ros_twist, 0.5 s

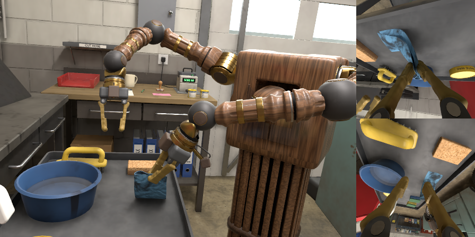R 499 -369 998, 25 28 -93, -73 68 1, 34. L 548 -148 925, 23 -48 -85, 67 71 -21, 3. Camera 1073 293 1265, -78 -57 -25, -60 80 8

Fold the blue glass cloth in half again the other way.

right_twist: {linear: {x: 0.000, y: 0.000, z: 0.000}, angular: {x: 0.00, y: 0.00, z: 0.00}}
right_gripper: {position: 0.034}
left_twist: {linear: {x: 0.006, y: 0.005, z: -0.004}, angular: {x: 0.00, y: 0.00, z: 0.00}}
left_gripper: {position: 0.006}
